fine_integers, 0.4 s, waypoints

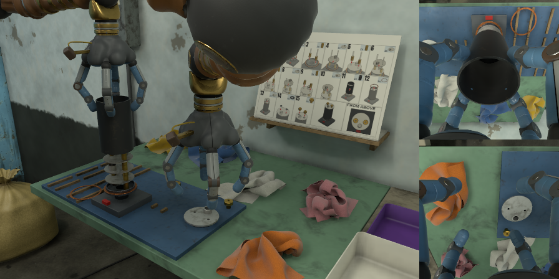R 512 -324 169, 0 0 -100, 71 71 0, 112, tips 0 -66 179, 65 0 178, 0 66 178, -65 0 178. L 520 2 304, 0 0 -100, -70 71 0, 82, tips 0 49 178, 50 -1 179, 0 -52 179, -51 0 178. Base. Camera -64 -776 540, 74 58 -33, 61 -79 0
51155,-32355,16873,-11984,-29032,-57,11210,0,-6583,17867,6510,6,17842,0,6587,17839,-6501,-39,17843,51990,179,30438,11956,-29029,-38,8175,0,4950,17818,5034,-58,17853,16,-5186,17864,-5112,7,17827,0,0,0

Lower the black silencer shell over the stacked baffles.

51145,-32364,16886,-11987,-29034,-50,11246,0,-6565,17865,6545,6,17846,1,6617,17843,-6538,-39,17847,51905,331,27918,11959,-29033,-31,6680,0,2419,16814,1387,-46,16316,22,-1420,16312,-1512,-94,16327,-2,5,-1
